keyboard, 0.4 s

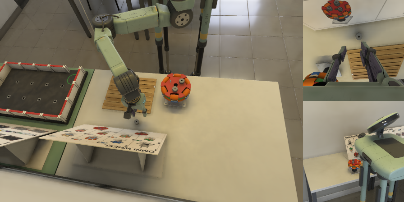R -144 759 355, 1 100 1, -96 0 30, 40. Base. Camera 838, -10 88 47, 99 12 0

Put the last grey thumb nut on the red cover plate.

> a19 f33 s13 q8
